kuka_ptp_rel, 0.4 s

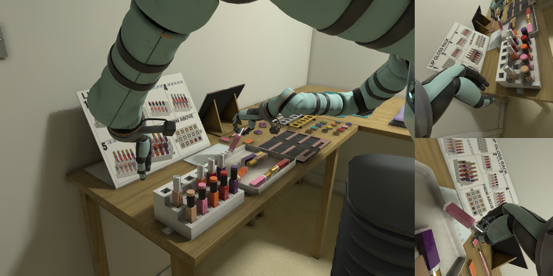R joints 21 49 -31 118 19 -83 69, 513 -290 100, 35 -33 -88, 93 9 35, 12, tips 13 26 104, 17 51 105, 3 51 105. L joints 113 54 -135 83 -9 32 94, 567 194 173, 0 0 -100, -46 89 0, 21, tips 13 -22 104, 18 -56 105, 4 -56 105. Torso joints 264. Base. Camera 224 652 466, 37 -85 -37, -92 -40 0

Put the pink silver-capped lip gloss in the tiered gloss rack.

R: PTP_REL {A1 3.96, A2 1.04, A3 -7.60, A4 2.63, A5 -8.25, A6 1.12, A7 -6.81}
R: GRIP(0.0)
L: PTP_REL {A1 -0.11, A2 -0.01, A3 0.04, A4 -0.05, A5 0.01, A6 0.00, A7 -0.05}
L: GRIP(21.6)
